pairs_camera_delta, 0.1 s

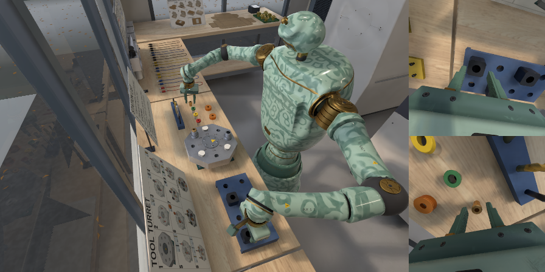R -91 -227 1297, 1 68 73, -100 -4 5, 42. L 154 324 678, 2 69 72, -28 -69 67, 48. Base. Camera 1621, -3 -69 -73

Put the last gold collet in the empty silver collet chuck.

R: position x=+0 y=+0 z=+0 rotation rx=+0.0 ry=-0.1 rz=+0.1 grip=-40 | L: position x=+0 y=+0 z=+0 | base forward=+0 left=+0 turn_left=+0.0
